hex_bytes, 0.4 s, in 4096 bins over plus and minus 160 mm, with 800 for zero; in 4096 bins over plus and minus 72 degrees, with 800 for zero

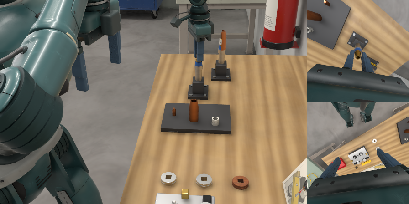R -115 322 673, 0 100 0, 41 0 91, 110. L 127 551 1226, 0 100 1, -18 0 98, 23. Base. Camera 695, -2 51 86, 100 4 0

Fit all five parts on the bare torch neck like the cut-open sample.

8008008008008008000008008008008008007FCD97800800800
